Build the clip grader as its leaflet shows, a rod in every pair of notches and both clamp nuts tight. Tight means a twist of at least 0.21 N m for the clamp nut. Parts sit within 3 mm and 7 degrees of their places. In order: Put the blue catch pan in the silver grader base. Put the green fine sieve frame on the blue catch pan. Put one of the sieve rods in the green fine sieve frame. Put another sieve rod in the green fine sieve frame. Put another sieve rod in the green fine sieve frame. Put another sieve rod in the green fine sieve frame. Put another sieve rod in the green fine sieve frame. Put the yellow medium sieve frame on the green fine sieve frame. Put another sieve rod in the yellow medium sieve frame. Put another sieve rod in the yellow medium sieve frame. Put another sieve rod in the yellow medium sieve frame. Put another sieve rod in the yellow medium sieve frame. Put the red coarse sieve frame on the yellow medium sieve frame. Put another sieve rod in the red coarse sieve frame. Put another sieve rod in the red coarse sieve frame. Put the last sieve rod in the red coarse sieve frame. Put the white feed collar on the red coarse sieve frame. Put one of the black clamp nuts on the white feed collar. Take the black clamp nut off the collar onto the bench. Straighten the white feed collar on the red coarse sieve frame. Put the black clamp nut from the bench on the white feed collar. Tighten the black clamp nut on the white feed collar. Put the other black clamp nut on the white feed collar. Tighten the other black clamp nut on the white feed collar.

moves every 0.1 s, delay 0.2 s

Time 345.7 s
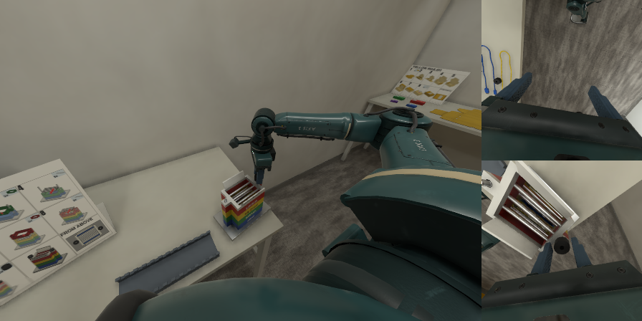C540 R516605355500600498473502596037e587546331 L388591190500600501553501415110e430541130 E468540

R500500500500448500500
R500500500500448500500e501496500
R500500500500448500500
R500499500500448500500
R500500500500448500500
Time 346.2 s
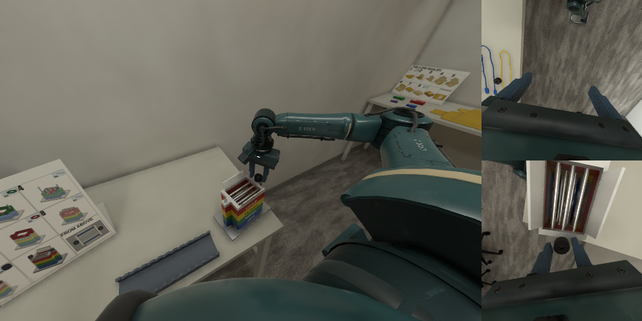C540 R515606354501600500405501530037e588545331 L388591190500600501553501415110e430541130 E468540

R500500501501448500500
R501501501501448500500
R501501500500451500500
R500500500500470500500
R500499500500490500500
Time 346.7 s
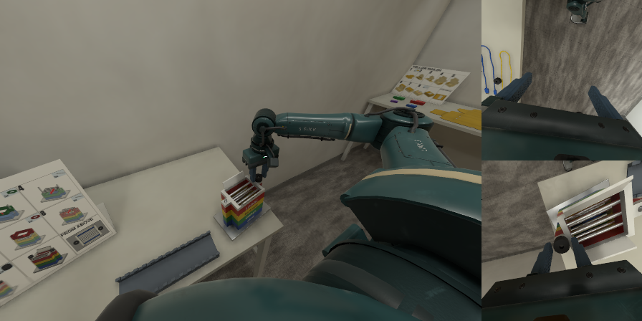C540 R514606353500600501421501439037e588546331 L388591190500600501553501415110e430541130 E468540

R500500500
hold
R500500500500500500487
hold
hold
hold
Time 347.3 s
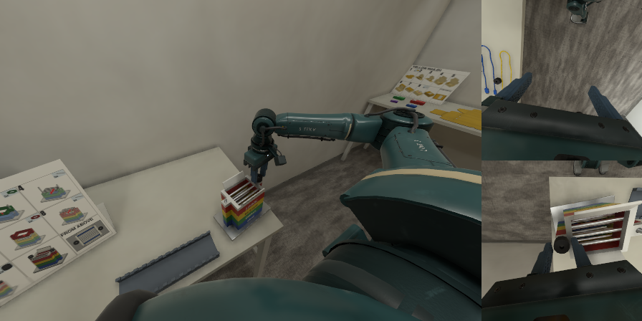C540 R514606353500600501427501432028e588546330 L388591190500600501553501415110e430541130 E468540

R500500500500504500500
R500500500500522500496
R500500500500541500500e498498501
R499500500500550500500
R499500500500552500500
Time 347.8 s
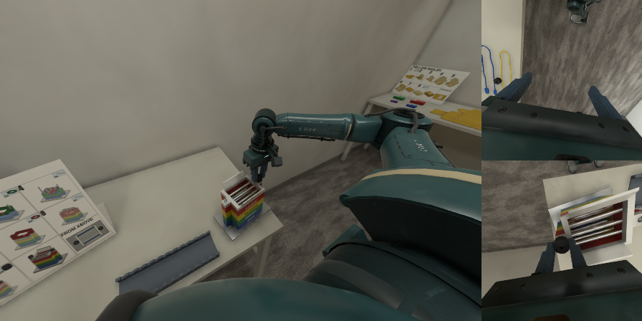C540 R514606354501600501405501467027e588545331 L388591190500600501553501415110e430541130 E468540

R499500500499552500500
R500500500499552500500
R499500500499552500500e501499500
R499500500500553500500
R499500499500552500500
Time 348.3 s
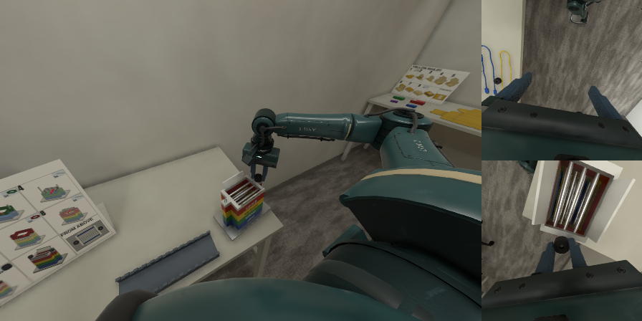C540 R515606355501600500415501552027e588545331 L388591190499600501553501415110e430541130 E468540

R499500499499552500500
R499500500499552500500
R499500500500551500500e501498500
R499500500500553500500
R499500500500553500500
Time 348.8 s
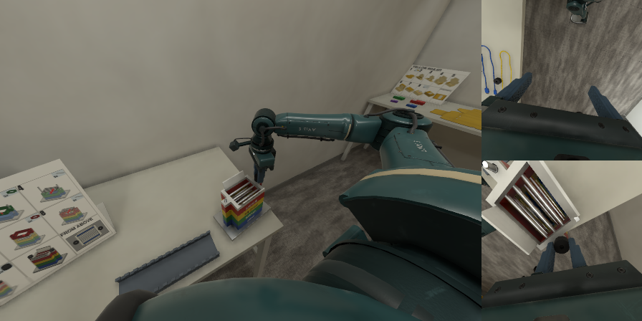C540 R517606355500600499496501600027e587546331 L388591190499600501553501415110e430541130 E468540

R499500500500552500500
R499500500500551500500
R499500500500552500500
R499500500500553500500e501499500
R499500500500552500500
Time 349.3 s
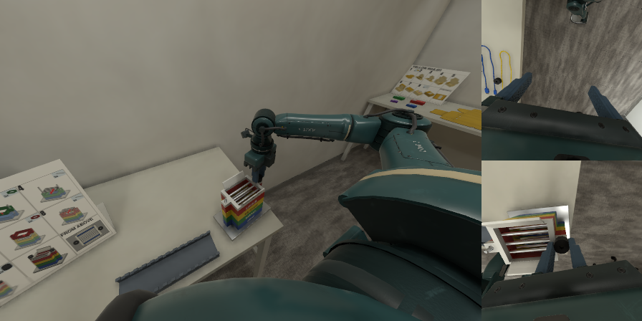C540 R518606353499600499581501559027e587547331 L388591190500600501553501415110e430541130 E468540

R499500500500551500500
R499500500500552501500
R500500500500552501500
R500500500500552500500e501497500
R499500500500553500500
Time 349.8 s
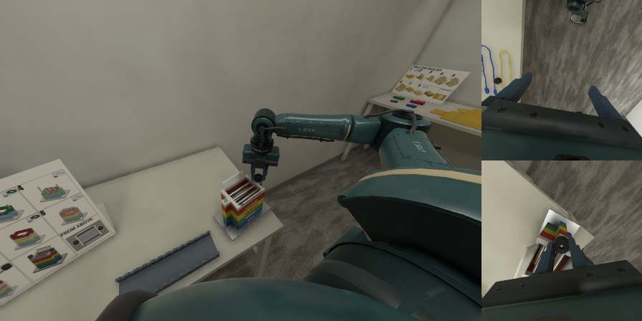C540 R517606352498600500594502465027e587547330 L388591190500600501553501415110e430541130 E468540

R499500500500552501500
R499500500500551501500
R499500500499551500500
R499500500499548500500
R499500500500531500500
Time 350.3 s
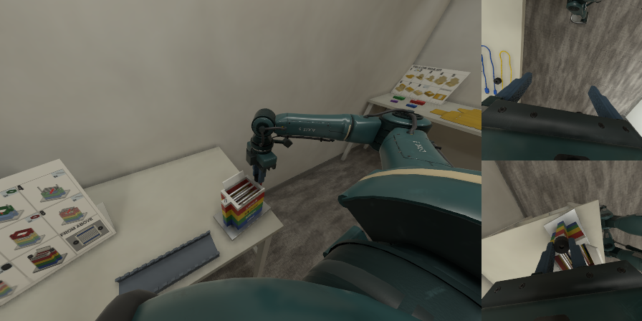C540 R515606352499600501523502403027e587547331 L388591190499600501553501415110e430541130 E468540

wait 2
R499500500500500500500
hold
R499500500500500500514
R499500500500499500510
hold
